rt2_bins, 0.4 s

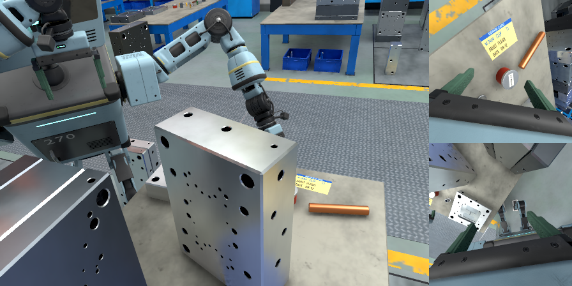R 381 70 505, -6 0 -100, 0 -100 0, 110. L 395 641 107, 53 14 -83, 84 -11 52, 110. Camera 1161 129 761, -80 28 -53, 38 92 -9

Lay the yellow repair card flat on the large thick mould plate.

0 128 128 128 128 128 128 0 117 167 102 120 131 81 0
